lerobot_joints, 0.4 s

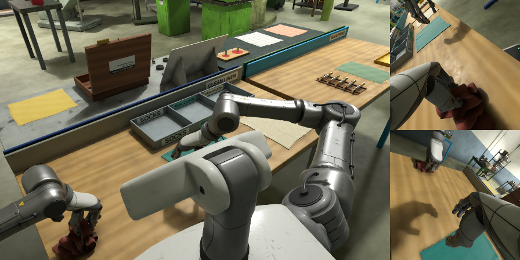R joints 64 72 -54 118 -93 58 -172, 512 -151 113, 0 0 -100, 61 79 0, 59, tips 12 13 134, 25 88 136, 7 88 135, -12 89 131. L joints 53 72 -53 137 83 -69 1, 478 210 33, -7 23 -97, -28 93 24, 10, tips 15 -30 135, 25 -55 136, 6 -56 136, -12 -53 132. Torso joints 654. Base. Camera -125 123 755, 74 -34 -58, -43 -90 -1
{"right_j1.pos": 64.2, "right_j2.pos": 71.9, "right_j3.pos": -54.0, "right_j4.pos": 117.9, "right_j5.pos": -92.6, "right_j6.pos": 57.9, "right_j7.pos": -171.6, "right_grip.pos": 57, "right_thumb_x.pos": 12.3, "right_thumb_y.pos": 12.7, "right_thumb_z.pos": 134.5, "right_index_x.pos": 24.9, "right_index_y.pos": 88.3, "right_index_z.pos": 135.6, "right_middle_x.pos": 6.5, "right_middle_y.pos": 88.4, "right_middle_z.pos": 135.5, "right_ring_x.pos": -11.5, "right_ring_y.pos": 88.9, "right_ring_z.pos": 131.5, "left_j1.pos": 53.0, "left_j2.pos": 71.8, "left_j3.pos": -53.5, "left_j4.pos": 136.7, "left_j5.pos": 83.1, "left_j6.pos": -68.6, "left_j7.pos": 1.4, "left_grip.pos": 10, "left_thumb_x.pos": 15.0, "left_thumb_y.pos": -29.5, "left_thumb_z.pos": 135.5, "left_index_x.pos": 24.7, "left_index_y.pos": -55.0, "left_index_z.pos": 136.0, "left_middle_x.pos": 6.3, "left_middle_y.pos": -56.4, "left_middle_z.pos": 136.2, "left_ring_x.pos": -11.7, "left_ring_y.pos": -53.2, "left_ring_z.pos": 131.7, "t1.pos": 653.5, "forward.pos": 0.0, "left.pos": 0.0, "turn_left.pos": 0.0}

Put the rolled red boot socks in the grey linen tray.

{"right_j1.pos": 64.2, "right_j2.pos": 71.9, "right_j3.pos": -54.0, "right_j4.pos": 117.9, "right_j5.pos": -92.6, "right_j6.pos": 57.9, "right_j7.pos": -171.6, "right_grip.pos": 57, "right_thumb_x.pos": 12.1, "right_thumb_y.pos": 12.6, "right_thumb_z.pos": 134.4, "right_index_x.pos": 24.9, "right_index_y.pos": 88.5, "right_index_z.pos": 135.6, "right_middle_x.pos": 6.5, "right_middle_y.pos": 88.9, "right_middle_z.pos": 135.5, "right_ring_x.pos": -11.5, "right_ring_y.pos": 89.1, "right_ring_z.pos": 131.5, "left_j1.pos": 51.4, "left_j2.pos": 74.8, "left_j3.pos": -50.5, "left_j4.pos": 137.8, "left_j5.pos": 85.3, "left_j6.pos": -64.4, "left_j7.pos": 0.2, "left_grip.pos": 0, "left_thumb_x.pos": 17.0, "left_thumb_y.pos": -48.6, "left_thumb_z.pos": 130.4, "left_index_x.pos": 22.8, "left_index_y.pos": -46.4, "left_index_z.pos": 133.0, "left_middle_x.pos": 5.8, "left_middle_y.pos": -50.8, "left_middle_z.pos": 133.5, "left_ring_x.pos": -11.6, "left_ring_y.pos": -51.4, "left_ring_z.pos": 130.9, "t1.pos": 653.5, "forward.pos": 0.0, "left.pos": 0.1, "turn_left.pos": 0.0}
